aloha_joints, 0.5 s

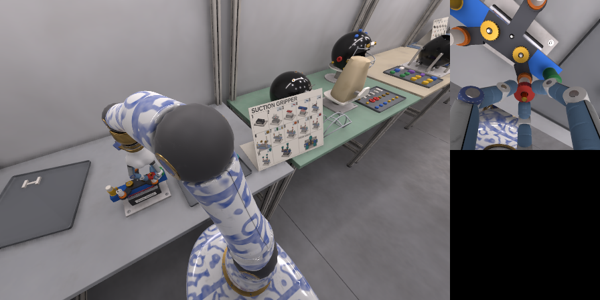R joints -42 15 -22 102 6 64 100, 447 168 151, 0 0 -100, 13 -99 0, 22, tips 0 -20 146, 16 9 146, -17 9 145. Torso joints 513. Base. Head -30 47. Camera 9 111 657, 59 -34 -73, -50 -87 0
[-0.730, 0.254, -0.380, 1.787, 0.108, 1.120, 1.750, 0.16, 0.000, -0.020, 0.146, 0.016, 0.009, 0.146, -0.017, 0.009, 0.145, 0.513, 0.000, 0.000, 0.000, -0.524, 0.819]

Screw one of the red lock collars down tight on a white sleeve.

[-0.839, 0.271, -0.509, 1.789, 0.143, 1.121, 2.699, 0.05, 0.000, -0.013, 0.143, 0.008, 0.006, 0.142, -0.007, 0.003, 0.141, 0.513, 0.000, 0.000, 0.000, -0.524, 0.819]
